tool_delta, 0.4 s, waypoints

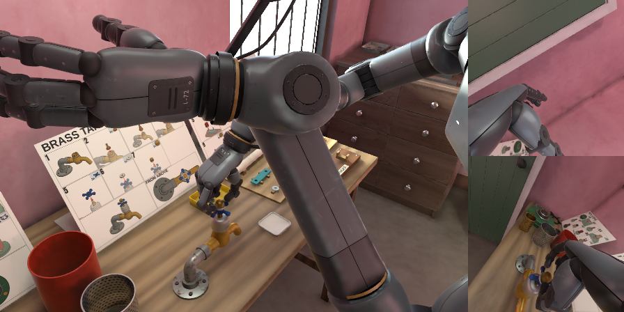R -31 552 637, 0 100 0, -82 1 -57, 15, tips 17 24 107, 26 68 109, 6 43 72, -13 40 64. L -158 96 331, -86 -17 49, 49 2 87, 96, tips 17 13 122, 29 -106 123, 6 -107 125, -18 -107 121. Base. Camera 721, 0 55 84, 100 0 0

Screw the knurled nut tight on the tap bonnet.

R501502500499500399499t500501500i500500500m500501502r500500502 L500500500 B500500500
